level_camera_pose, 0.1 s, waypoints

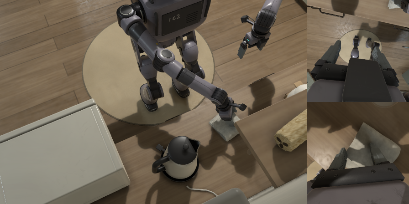R 363 1267 534, 48 87 -11, -23 0 -97, 66. L 421 1050 771, 0 100 0, -91 0 -42, 94. Camera 2121, -2 90 44, 100 2 0
R591817383548587489477500403066 L605762443500600500409500458094

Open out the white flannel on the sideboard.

R591817384548587488476500403060
